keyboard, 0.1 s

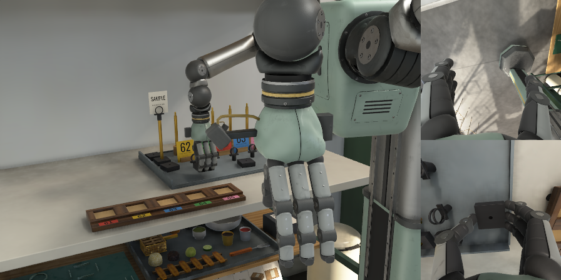R -41 474 1412, 0 100 -1, 40 -1 -92, 47, tips 0 -33 145, 23 32 147, 0 32 147, -23 32 147. L 86 243 494, 0 100 0, -14 0 99, 126, tips 0 76 145, 23 -74 147, 0 -74 147, -23 -74 147. Base. Camera 527, -1 27 96, 100 3 0

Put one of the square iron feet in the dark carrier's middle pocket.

R> a1 s8 x15
